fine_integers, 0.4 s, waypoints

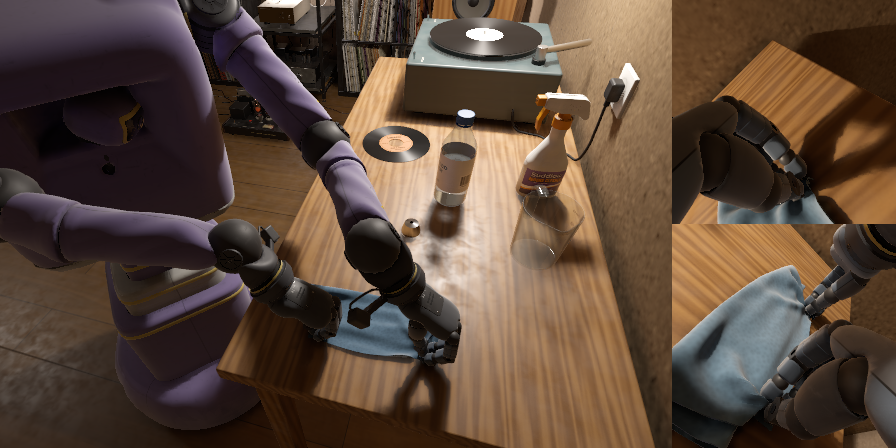R 565 208 19, 1 -2 -100, 71 70 0, 0, tips 16 32 106, 26 43 107, 7 43 107. L 683 333 18, 2 -2 -100, -76 -65 -1, 0, tips 16 -32 107, 26 -43 107, 7 -43 107. Camera 883 89 566, -65 33 -69, 48 87 -4
56490,20760,1908,12069,28785,-152,0,1573,3200,10605,2632,4266,10690,718,4263,10688,68319,33257,1794,28455,-13138,437,0,1598,-3248,10651,2632,-4321,10660,718,-4324,10662

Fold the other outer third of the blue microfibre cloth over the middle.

55617,21550,4731,11735,28058,-570,48,2047,6327,9039,2632,2228,9318,718,3027,10018,67438,34110,4580,28170,-13023,1784,48,2017,-6540,8978,2632,-2366,9420,718,-3166,10020
